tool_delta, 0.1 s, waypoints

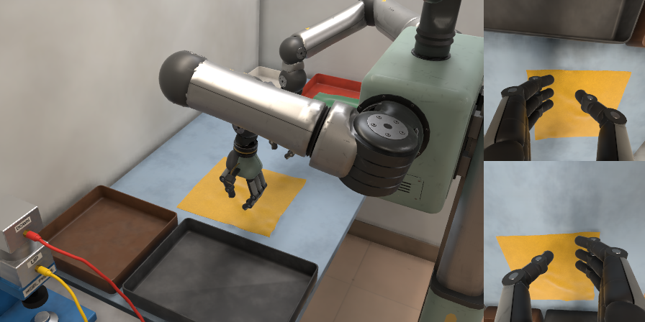R 125 829 1287, -7 100 4, 88 8 -47, 34, tips 0 -27 145, 23 25 147, 0 25 147, -23 25 147. L -2 829 1048, -7 100 4, -88 -8 46, 34, tips 0 27 145, 23 -25 147, 0 -25 146, -23 -25 147. Base. Camera 933, 0 56 83, 100 0 0

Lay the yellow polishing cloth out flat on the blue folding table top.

R493472519493500498501t500500500i500500500m500500500r500501500 L503533520498500500499t500500500i500500500m500499500r500500500 B500501501
